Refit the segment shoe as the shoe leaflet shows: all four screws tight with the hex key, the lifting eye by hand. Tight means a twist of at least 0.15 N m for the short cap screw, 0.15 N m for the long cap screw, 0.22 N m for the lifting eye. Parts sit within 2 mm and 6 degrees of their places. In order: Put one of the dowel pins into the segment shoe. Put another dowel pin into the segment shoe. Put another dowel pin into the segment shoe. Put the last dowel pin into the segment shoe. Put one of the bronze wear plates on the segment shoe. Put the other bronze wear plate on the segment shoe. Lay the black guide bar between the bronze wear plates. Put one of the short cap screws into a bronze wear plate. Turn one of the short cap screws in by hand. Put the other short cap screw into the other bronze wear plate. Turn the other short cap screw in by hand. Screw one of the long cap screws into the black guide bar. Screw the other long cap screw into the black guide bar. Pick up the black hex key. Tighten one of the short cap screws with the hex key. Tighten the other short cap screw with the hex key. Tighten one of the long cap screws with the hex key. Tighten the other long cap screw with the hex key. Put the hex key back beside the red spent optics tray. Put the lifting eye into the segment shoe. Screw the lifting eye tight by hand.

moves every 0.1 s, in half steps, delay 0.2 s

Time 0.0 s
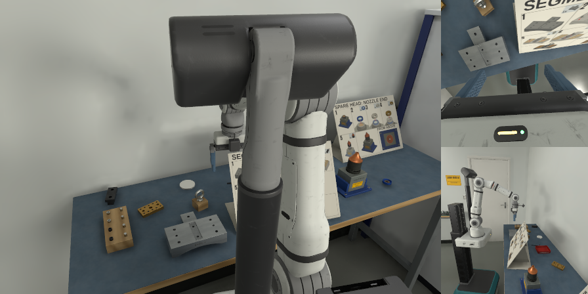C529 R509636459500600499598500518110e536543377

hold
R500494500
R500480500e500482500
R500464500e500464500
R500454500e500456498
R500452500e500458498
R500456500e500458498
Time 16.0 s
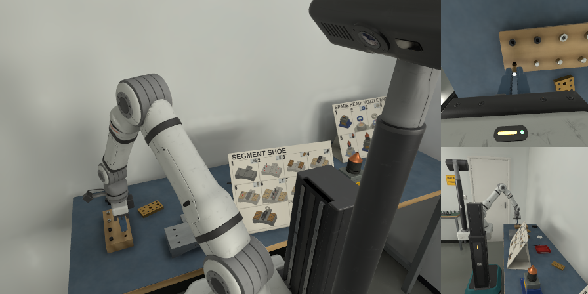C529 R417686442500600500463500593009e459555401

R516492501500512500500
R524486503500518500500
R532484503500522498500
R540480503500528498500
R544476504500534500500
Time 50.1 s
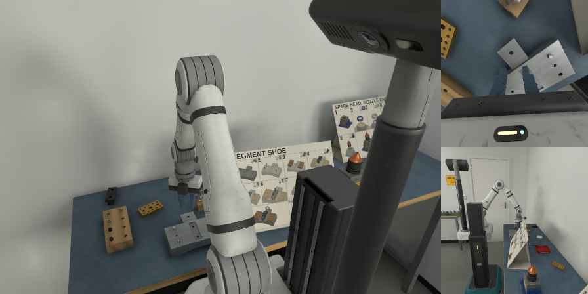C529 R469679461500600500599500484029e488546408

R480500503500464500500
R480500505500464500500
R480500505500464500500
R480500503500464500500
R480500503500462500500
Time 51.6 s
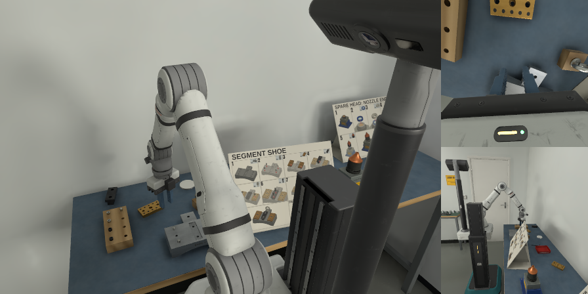C529 R448679465500600500563500578029e477551410

R435498514500464500500
R435498514500464500500
R435498514500464502500
R435498514500462502500
R437498514502462500500
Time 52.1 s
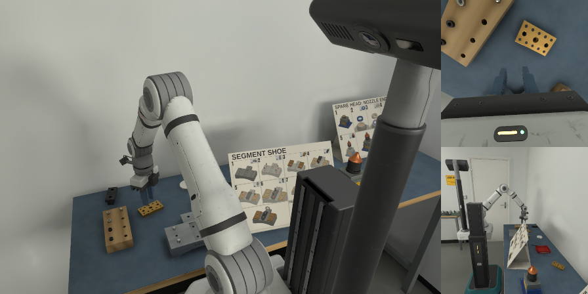C529 R431679469501600500533500595029e468557412

R437500514502464500500
R442500512500464500500
R448500510500464500500
R456500508500464502500
R464502507500466502500
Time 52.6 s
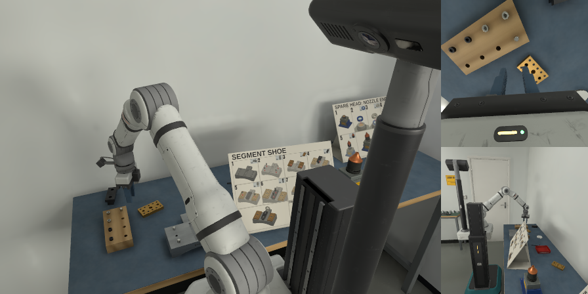C529 R414678473501600500498500600029e460564414

R472502507500472500500
R478504505500476500500
R484510501500482500500
R490520500500488500500
R494528502502492500500
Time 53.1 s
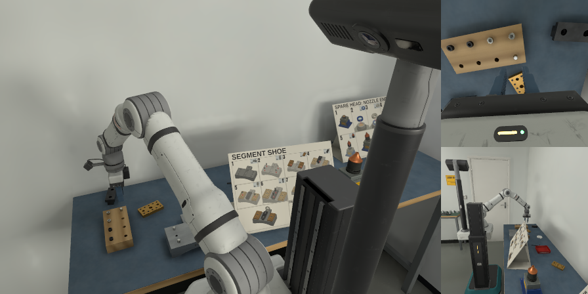C529 R405679475500600500469500595029e455570415

R498528502
R500518500
hold
hold
R500510500
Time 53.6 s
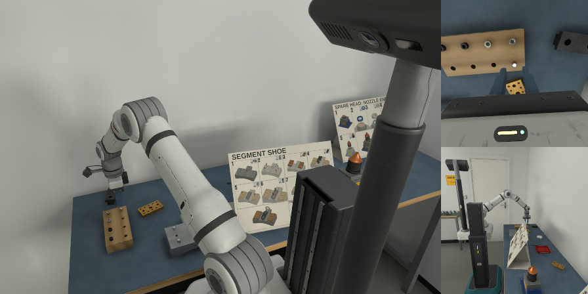C529 R403685475500600501463500593029e453573416

R500522500498500502500
R500532500
R500532502
R500528500
R500520500
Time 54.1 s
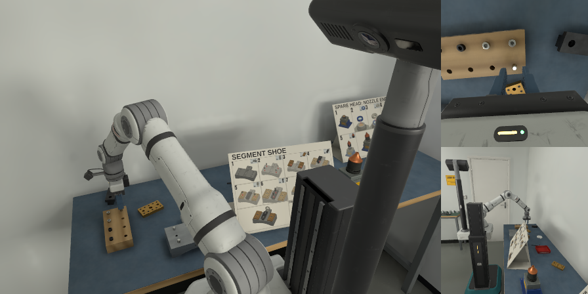C529 R403689475499600500463500593029e452575418

hold
hold
R500500500500500500472
hold
hold
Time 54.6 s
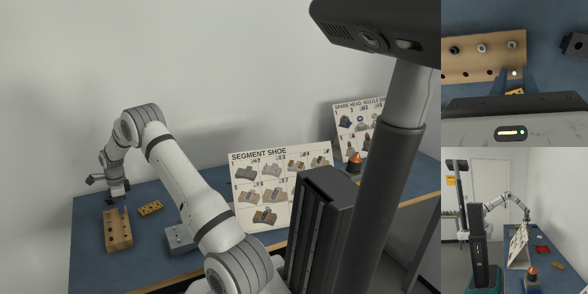C529 R403694475499600500463500593029e451578419

hold
hold
hold
R500498500
R500490500
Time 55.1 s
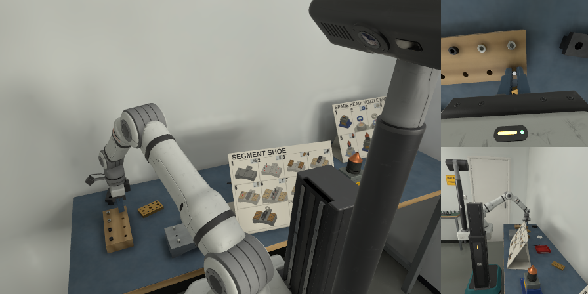C529 R403694475499600500463500593009e451578419

R500478500
R502470498
R500468500
R500472500
R500480500
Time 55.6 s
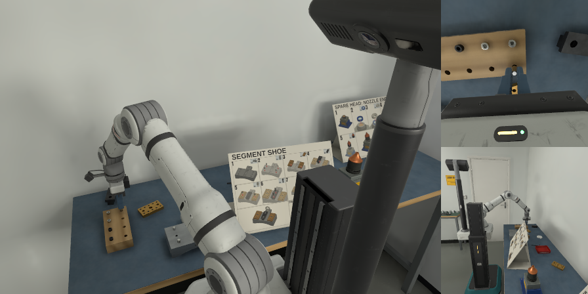C529 R404689475499600500463500593009e452576418

R500490500
hold
R500500500
hold
R502498498500502500500
R514496495500506500500
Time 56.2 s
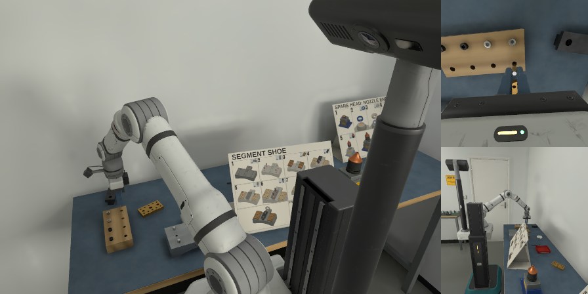C529 R403686475499600500463500593009e453573417

R528492489500510500500
R545486482500518500500
R557480478500522500500
R571478473500528498500
R581476467498532498500
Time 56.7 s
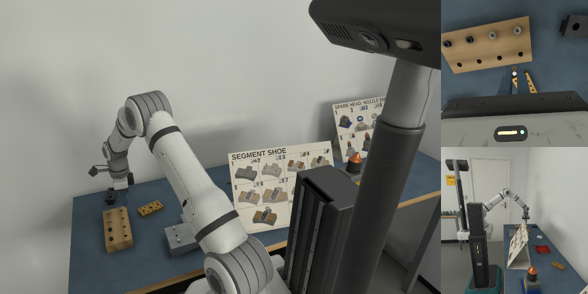C529 R411683472499600500473500596009e456569415

R583476467498534500500
R583478469500536500500
R575482475500536498500
R565486478500532498500
R553490484498526500500
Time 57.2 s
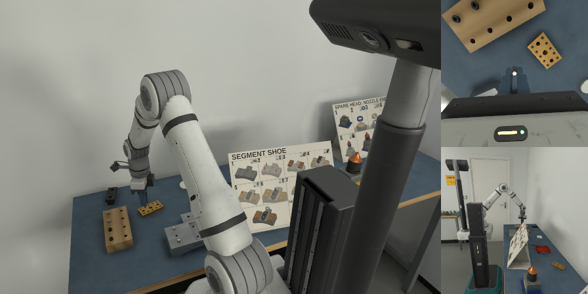C529 R432677464499600500504500600009e469555409

R540492487498522500500
R532494491500520498500
R528498493500518498500
R532496491500520500500
R540496489500524500500
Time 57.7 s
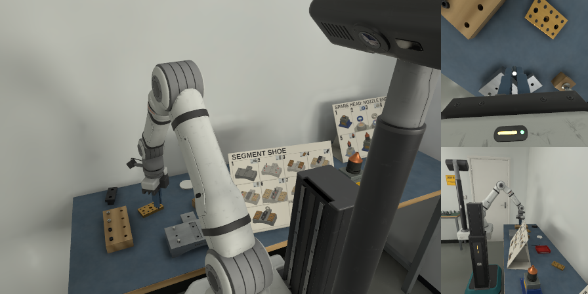C529 R444675460500600500525500597009e476548405

R549494486500530500500
R553494484500534500500
R557496484500536500500
R557496484500536500500
R557496482498534498500
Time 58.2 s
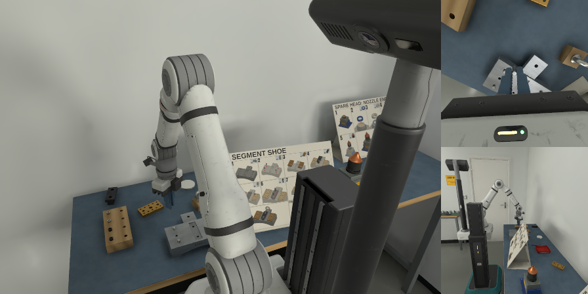C529 R455674457500600500548500588009e482544402

R559496480498534498500
R565502478500536500500
R573506477500536500500
R581510475500536500500
R583514475500534498500
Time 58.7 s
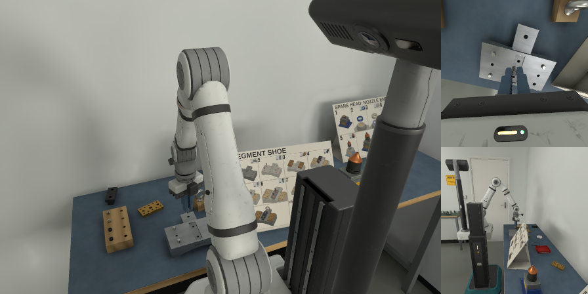C529 R471674451500600500575500567009e491540399

R577516477500530498500
R567518480500524498500
R549526484500518500500
R530536489500512500500
R514534497
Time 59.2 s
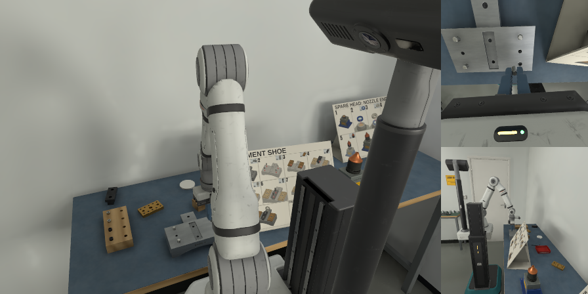C529 R492677445500600500591500542009e500539398

R504526500
R502514500
hold
R500500500
R498500500500502500500
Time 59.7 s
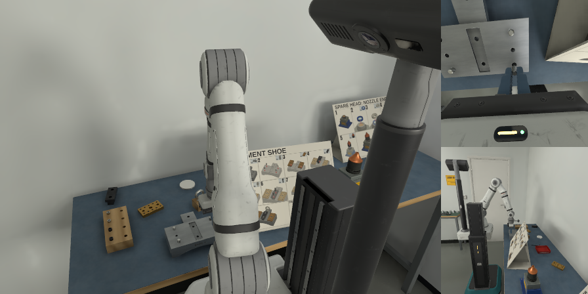C529 R496685443500600500593500537009e501542404

hold
hold
hold
R500504500
R500510500
R498512500
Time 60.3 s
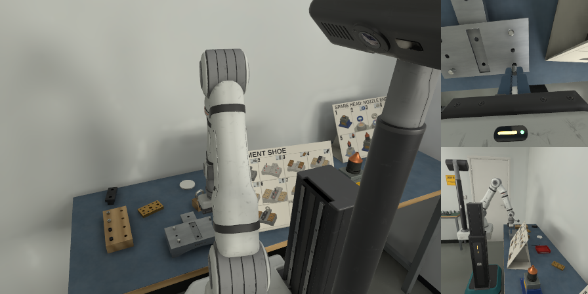C529 R496685443500600500593500536009e501542404

R498510502
R500510502
R500510500
R500510500
R500510500
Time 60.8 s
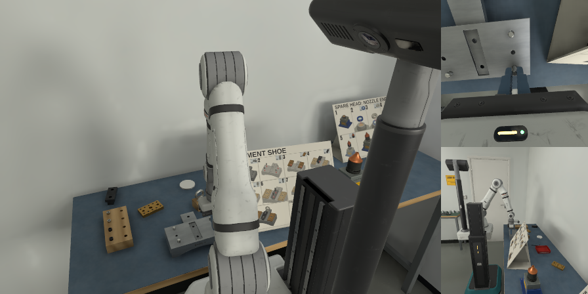C529 R496688444500600500593500536009e500544407

R500510500
R500508500
R500508500
R500508500
hold
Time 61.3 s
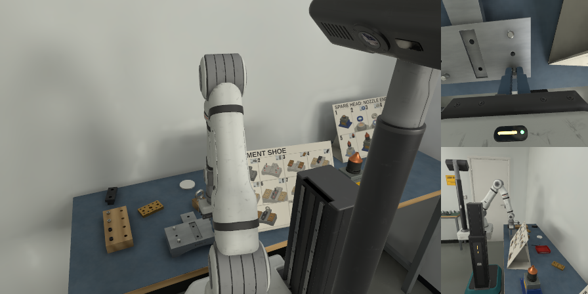C529 R496691444500600500593500536009e500545409

R500500500
hold
hold
hold
hold
hold
R500500500500500500516
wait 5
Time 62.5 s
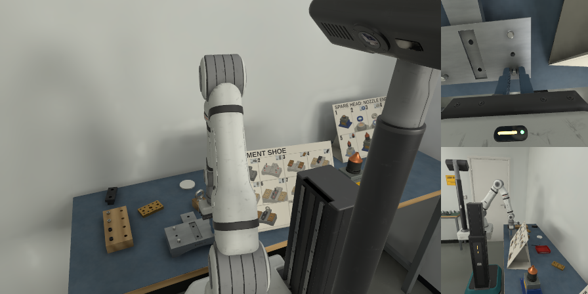C529 R496691444500600500593500536020e500546410

R498498500
R498484500
R498470500
R494466508
R485470517500502500500
R475478531500504500500
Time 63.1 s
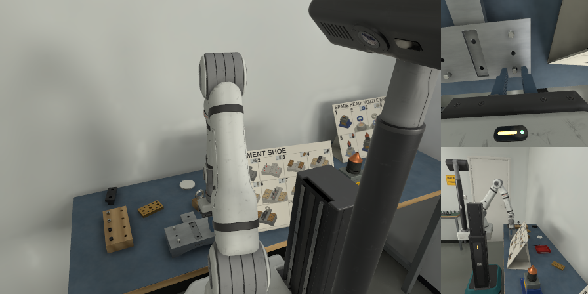C529 R496688444500600500593500536025e500544407

R464484541500504500500
R456484558500506500500
R451480572500508500500
R457476576500508500500
R467476577500508500500
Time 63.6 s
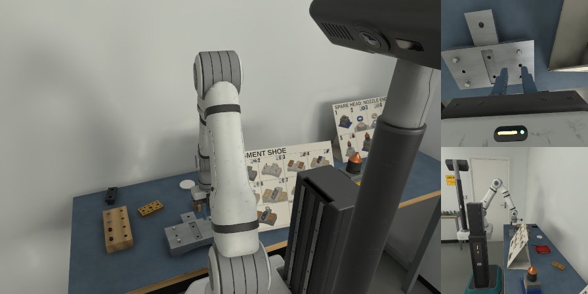C529 R488682453500600500594500533025e497544406

R477478573500508502500
R485480572500506502500
R491480582502506500500
R497482594502508500500
R504488600500506500500
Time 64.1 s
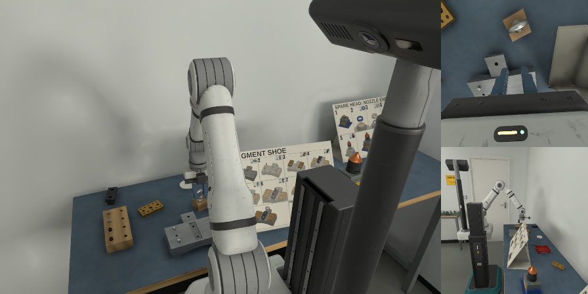C529 R480676474500600499596500526025e494549413

R512494601500504500500
R518500601502504500500
R524504601502506500500
R534508597500508500500
R543512592500512500500
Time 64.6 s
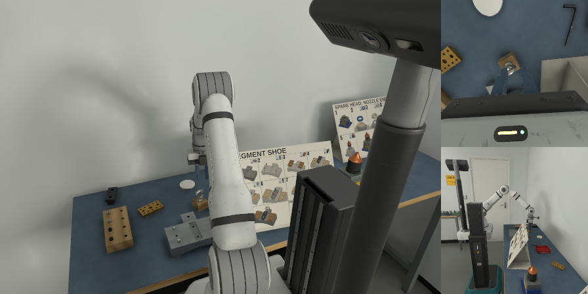C529 R482673501500600500598500521025e495560426

R545514576502514500500
R542512558502514500500
R533510539502510500500
R523508525502508500500
R512504512
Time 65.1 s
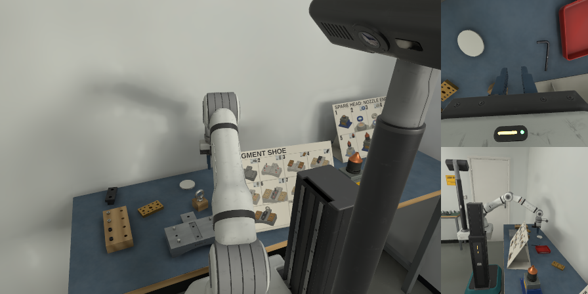C529 R492676521500600499599500512025e500577439

hold
hold
hold
hold
B499500500
B496500501
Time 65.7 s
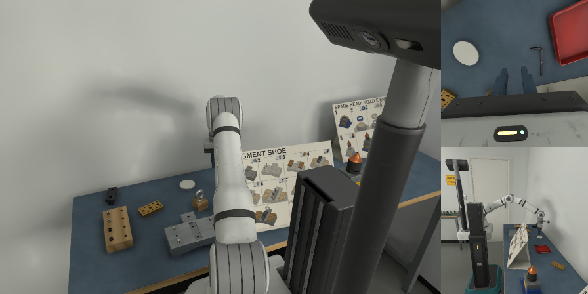C529 R496677526500600500600500507025e501581441

B492500501
B488500503
B483500504
B478500506
B474500508
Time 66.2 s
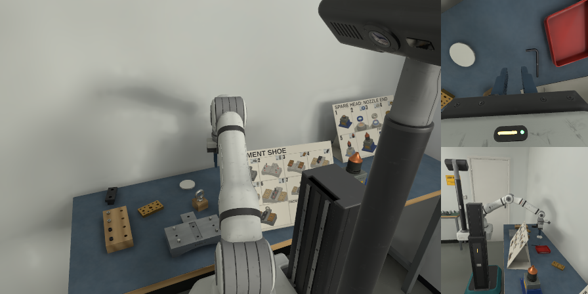C529 R500677528500600500600500507025e505581442

B470499510
B466499510
B462499510
B459499510
B456498510
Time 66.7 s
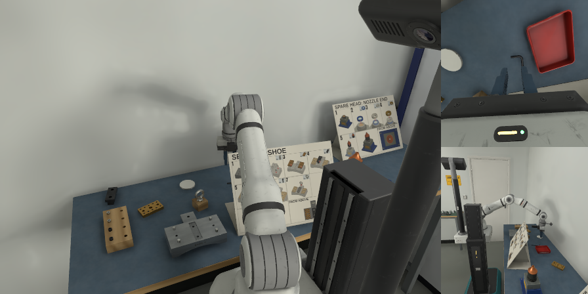C529 R511677533500600500600500509025e517581447

B454498510
B452498508
B451498507
B450498507
B450498507
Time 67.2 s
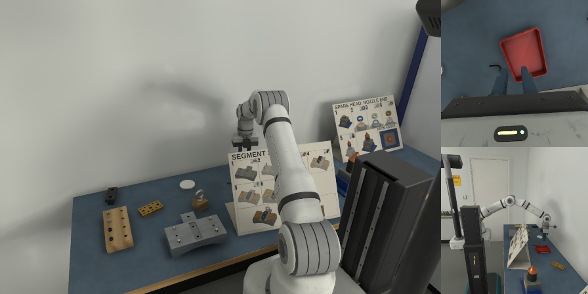C529 R526677540500600500599500512025e536581455

B449497506
B449497505
B450497503
B452497502
B453497500
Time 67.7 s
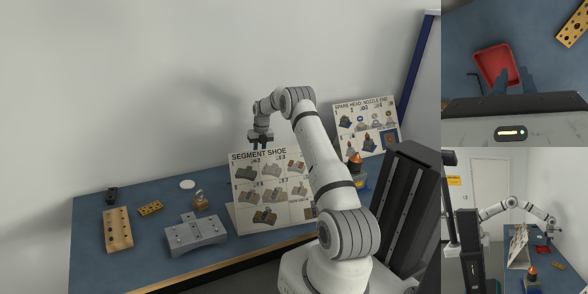C529 R545677550500600500599500516025e558581465

B455497499
B457497499
B460497499
B463497498
B466496497
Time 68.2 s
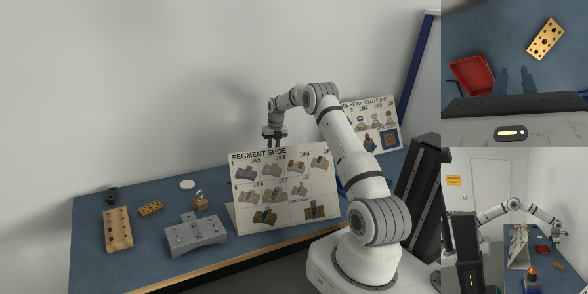C529 R564677560500600500598500520025e578581475

B469496497
B474496494
B478496492
B482496492
B487496493
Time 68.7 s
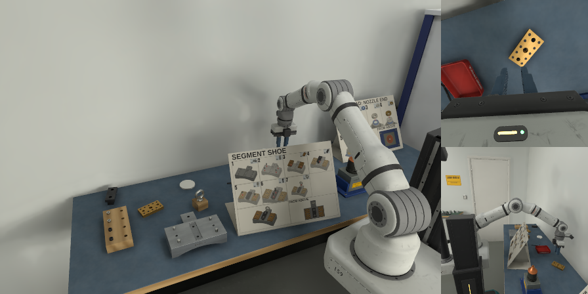C529 R575677566500600500598500522025e592581483

B492496493
hold
hold
hold
hold
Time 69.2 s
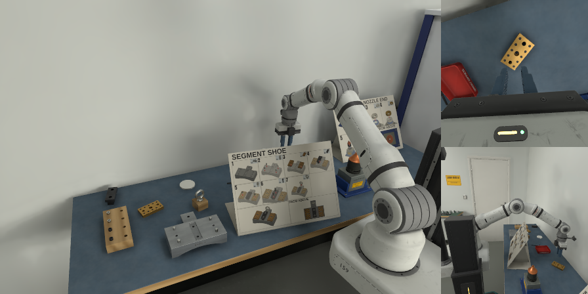C529 R579677569500600500598500522025e597581486

hold
R502500502500506500540 B500500500
R504502506500512500540
R504504512500516500540
R505504514500520500540
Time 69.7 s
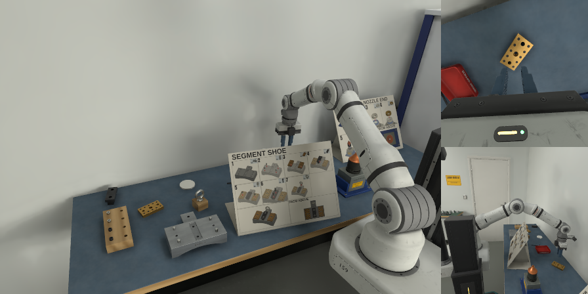C529 R580677570500600500598500518025e597581486

R506502512500522500536
R504500510500522500500
R504502506500518500500
R502502504500514500500
R502504502500516500500
